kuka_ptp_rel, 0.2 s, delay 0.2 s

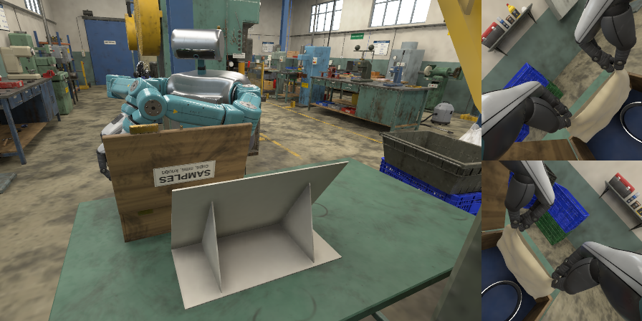R joints 105 -5 -89 70 59 -95 93, 569 56 186, 0 0 -100, 94 -35 0, 0, tips 15 38 125, 23 49 125, 4 47 125. L joints 93 32 -70 67 85 -68 -10, 651 171 185, 0 0 -100, -73 68 0, 0, tips 14 -40 125, 23 -48 125, 2 -49 125. Torso joints 281. Base. Camera 1024 780 502, -79 -48 -38, -52 85 2

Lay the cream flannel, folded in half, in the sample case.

R: PTP_REL {A1 -1.14, A2 -0.11, A3 -0.53, A4 0.17, A5 -0.88, A6 0.50, A7 0.65}
L: PTP_REL {A1 -1.12, A2 0.62, A3 -0.05, A4 0.97, A5 -0.44, A6 0.85, A7 0.16}
L: GRIP(0.1)
